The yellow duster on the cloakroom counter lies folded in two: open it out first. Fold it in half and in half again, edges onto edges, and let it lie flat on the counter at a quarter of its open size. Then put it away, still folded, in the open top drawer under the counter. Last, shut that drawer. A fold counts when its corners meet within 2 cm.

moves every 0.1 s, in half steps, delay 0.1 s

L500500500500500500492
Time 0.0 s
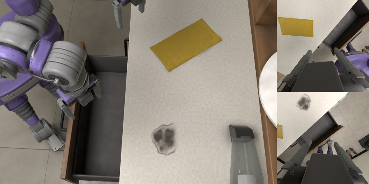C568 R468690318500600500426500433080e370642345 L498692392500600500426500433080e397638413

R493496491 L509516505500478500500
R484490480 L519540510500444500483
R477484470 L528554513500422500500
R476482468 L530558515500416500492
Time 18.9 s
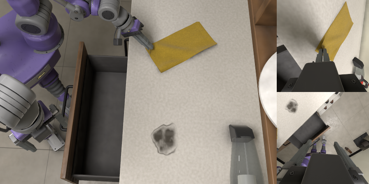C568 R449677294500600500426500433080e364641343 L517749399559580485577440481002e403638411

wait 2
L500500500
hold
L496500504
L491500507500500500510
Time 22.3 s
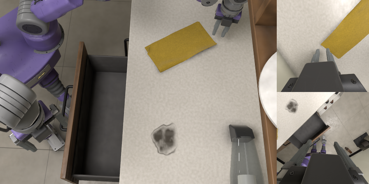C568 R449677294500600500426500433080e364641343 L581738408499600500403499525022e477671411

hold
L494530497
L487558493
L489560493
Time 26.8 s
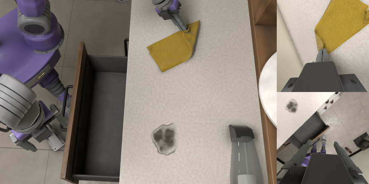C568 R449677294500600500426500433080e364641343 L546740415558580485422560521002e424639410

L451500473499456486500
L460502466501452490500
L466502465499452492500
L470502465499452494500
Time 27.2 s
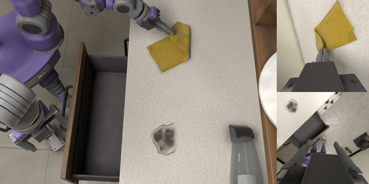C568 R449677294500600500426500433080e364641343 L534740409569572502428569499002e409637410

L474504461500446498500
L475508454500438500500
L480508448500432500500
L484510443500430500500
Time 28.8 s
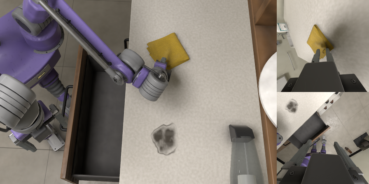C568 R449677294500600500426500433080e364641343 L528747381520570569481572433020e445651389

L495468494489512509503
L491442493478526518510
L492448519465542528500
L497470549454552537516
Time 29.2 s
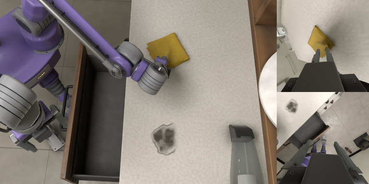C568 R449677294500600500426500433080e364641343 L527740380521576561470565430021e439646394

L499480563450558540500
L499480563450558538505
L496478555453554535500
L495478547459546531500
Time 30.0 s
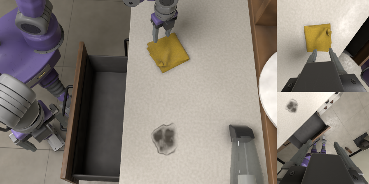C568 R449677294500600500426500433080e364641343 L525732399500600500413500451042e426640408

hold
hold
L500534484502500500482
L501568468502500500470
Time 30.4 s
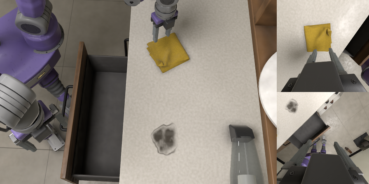C568 R449677294500600500426500433080e364641343 L525732399500600500413500451042e427640408

L502578462
L506570463
L508552459
L511532455
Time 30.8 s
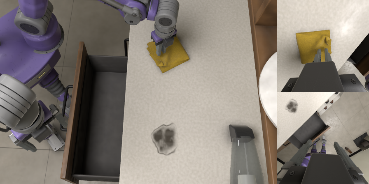C568 R449677294500600500426500433080e364641343 L526748391500600501413500451012e434642406

L511514453
L511504457
L510500463
L507500469
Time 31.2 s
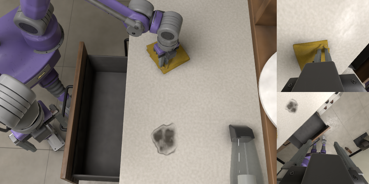C568 R449677294500600500426500433080e364641343 L529751381500600501413500451012e439644404

L505498473
L506498477
L506500481
L504502485
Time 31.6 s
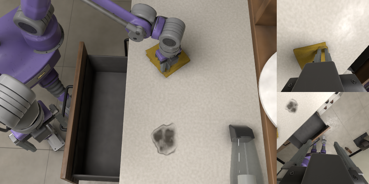C568 R449677294500600500426500433080e364641343 L530751376500600501413500451012e441645402

L503500490
hold
hold
hold
L496464515500498500506
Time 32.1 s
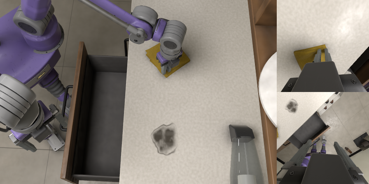C568 R449677294500600500426500433080e364641343 L530751374500600500413500451012e441645401

L491430531500494500520
L483428552500488500500
L479444571500484500515
L481460568500484502500
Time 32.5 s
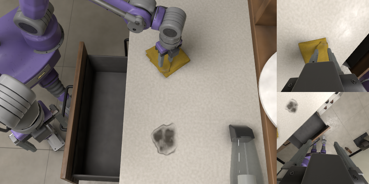C568 R449677294500600500426500433080e364641343 L529740381500600500415500447032e435642405

L486470554500488502500
L491482531500494500500
L496492515
L499498506500498500500
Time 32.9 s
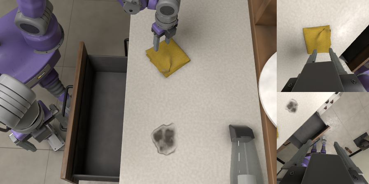C568 R449677294500600500426500433080e364641343 L525733392499600500420499440042e428640407

hold
hold
hold
L502508482500468500500
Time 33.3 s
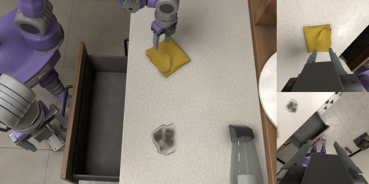C568 R449677294500600500426500433080e364641343 L525733393500600500420499439042e427640408

L507516467500436500500
L510518461502424500500
L510518461500422500500
L508518461500422500500
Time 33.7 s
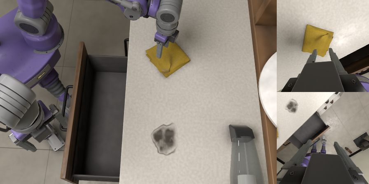C568 R449677294500600500426500433080e364641343 L527736386500600500454500411042e430641407

L508518461500422500497
L508520463500422500497
L508526463500426498500
L507536471500442498500
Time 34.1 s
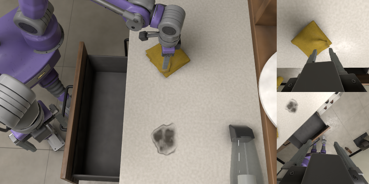C568 R449677294500600500426500433080e364641343 L528740378500600500511500401039e434642404

L504544481500462500500
L501542492500480500500
L500532496500494500493
L500518500
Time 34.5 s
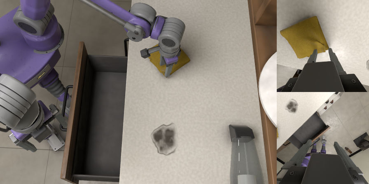C568 R449677294500600500426500433080e364641343 L529749374500600501535501406033e439644402

L500506500498500500492
hold
L500500500500500500492
hold
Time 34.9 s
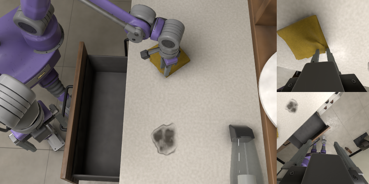C568 R449677294500600500426500433080e364641343 L529750374500600500535500406017e440645402

L500500500500502500493
hold
L500500500500500500500
hold
L500500500500500500495
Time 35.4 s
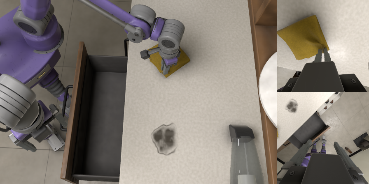C568 R449677294500600500426500433080e364641343 L529750374500600500534500406008e440645402

hold
hold
hold
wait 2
L500498500504500502500
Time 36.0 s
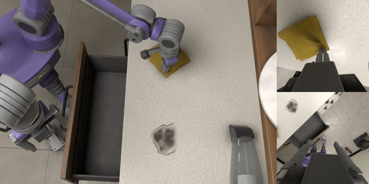C568 R449677294500600500426500433080e364641343 L529750374500600500534500406002e440645402

L500492502519500504500
L503486506535500506500
L503480508545500505500
L503480508547500507500
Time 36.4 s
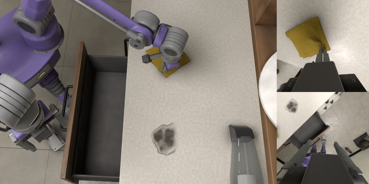C568 R449677294500600500426500433080e364641343 L529748375497598517534517408002e442646400

L501478508545500507500
L503478512545500507500
L504476516545500507500
L504474518545500507500
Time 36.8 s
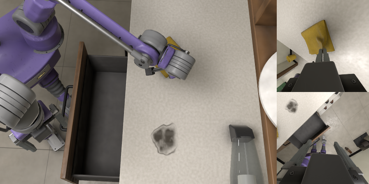C568 R449677294500600500426500433080e364641343 L530743377492587549532549419002e449651393

L502474520543500507500
L502476520539500506500
L503484514526500503500
L503492506514500502500
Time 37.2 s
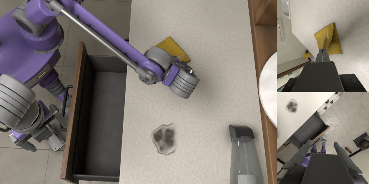C568 R449677294500600500426500433080e364641343 L530738381489569572530571437002e455658387

L500498502
hold
hold
hold
L503504492497502494500
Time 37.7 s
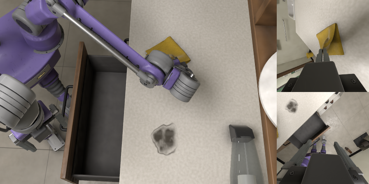C568 R449677294500600500426500433080e364641343 L531737382488566574529574439002e456659385

L506506483495504488500
L508506479493504487500
L508506479493504489500
L507504487497504492500
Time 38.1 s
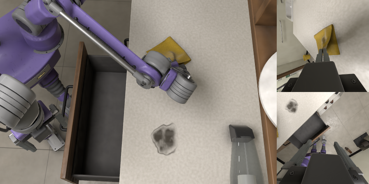C568 R449677294500600500426500433080e364641343 L532739378495569572533569436002e455658385

L502502496
hold
L500500500
hold
L500502500
L498514496504500500500
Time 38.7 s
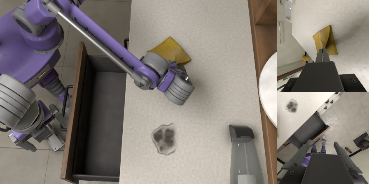C568 R449677294500600500426500433080e364641343 L532739377498570572534568435002e454658385

L493524493508500499500
L491528489510500499500
L491528487510500499500
L493528487512502499500
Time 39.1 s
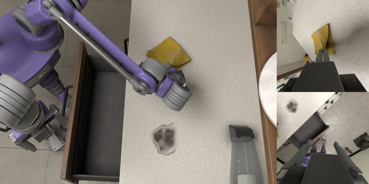C568 R449677294500600500426500433080e364641343 L531743376498566575534571438002e455660383

L495526487510502499500
L497516490506500499500
hold
hold
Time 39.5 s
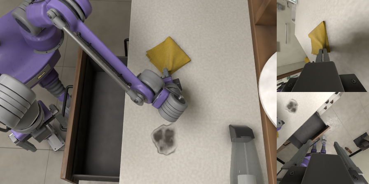C568 R449677294500600500426500433080e364641343 L530748373499561579534575443002e457664379

hold
L498496502500500500510
L496494504500500500517
L497492506
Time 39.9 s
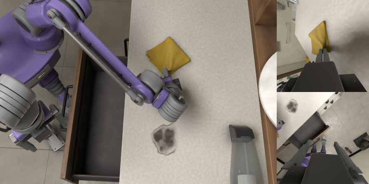C568 R449677294500600500426500433080e364641343 L530748374499561579534575443002e457664379

L496488502498500500521
L498472478484500500500
L499458458468504499528
L499448476454516505500
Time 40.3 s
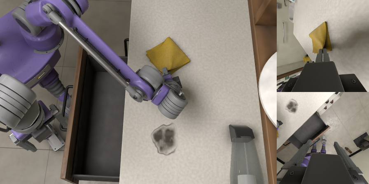C568 R449677294500600500426500433080e364641343 L529743371499567574534570437004e455661381

L497446512447530512523
L496462539452548519500
L497484549462566522503
L495496549466574524500
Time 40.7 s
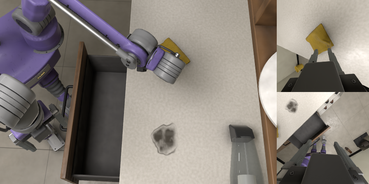C568 R449677294500600500426500433080e364641343 L529734374507589545506545411037e442648394

L493496549468574524503
L493496551468574522500
L491494549470574521500
L491494545472570521500
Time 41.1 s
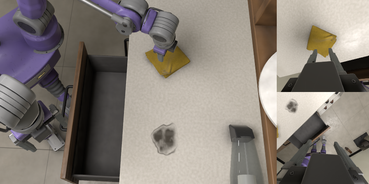C568 R449677294500600500426500433080e364641343 L527733385508598518451519415040e430641404

L490496539476562519500
L493498527483542512500
L497498512493520507503
L498498504498506502500
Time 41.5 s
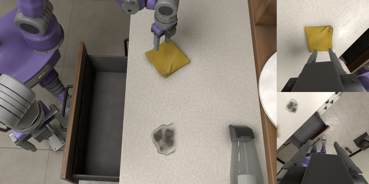C568 R449677294500600500426500433080e364641343 L525733392501600500421501438040e427640407

L500500502
hold
hold
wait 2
L508514465500500500485
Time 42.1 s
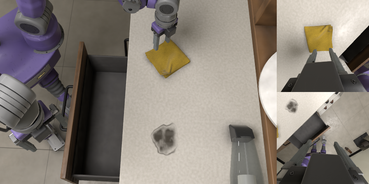C568 R449677294500600500426500433080e364641343 L526733392500600500421500439043e427640408

L519530430500500500471
L523538415
L522538421500500500486
L514544444
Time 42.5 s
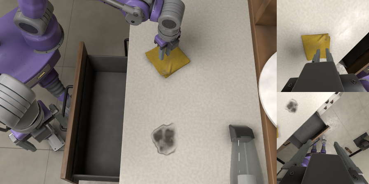C568 R449677294500600500426500433080e364641343 L529738381500600500421500439014e434642405

L507550471
L504546485
L503536492
L502528496
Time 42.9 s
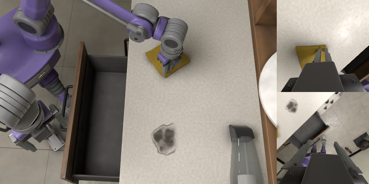C568 R449677294500600500426500433080e364641343 L531748372500600500420500439012e441645401

L500522500
hold
hold
L500502500
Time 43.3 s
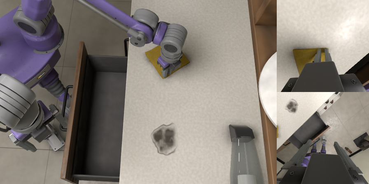C568 R449677294500600500426500433080e364641343 L531752372500600500420500439012e443646400

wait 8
L500496500
L500466500
L499434506500500500510
L493430527
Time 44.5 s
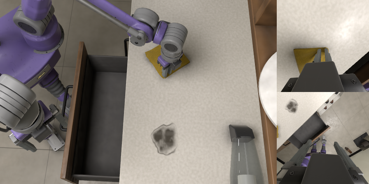C568 R449677294500600500426500433080e364641343 L531749372500600500420500439012e442646401

L485444548500500500522
L481458564
L482468572500500500515
L483478562
